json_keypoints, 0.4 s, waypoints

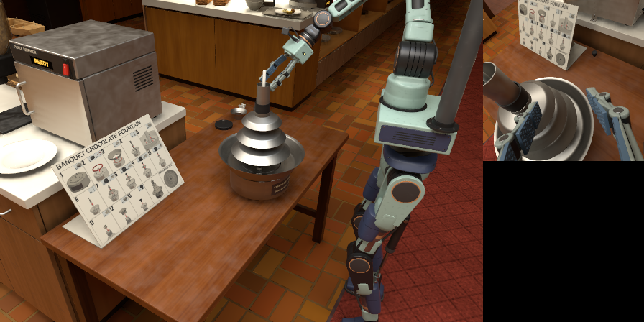R 497 -16 384, 55 45 -70, 63 -78 -1, 72. Base. Camera 151 1313 923, 27 -80 -54, -95 -33 1
{"arm": {"points": [431.1, -70.3, 468.0, 468.0, 19.5, 383.9, 525.9, -51.6, 383.3]}, "base": [0.0, 0.0, 0.000]}

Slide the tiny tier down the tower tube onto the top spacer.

{"arm": {"points": [450.3, -132.9, 401.1, 510.8, -58.3, 315.8, 546.1, -143.0, 316.1]}}
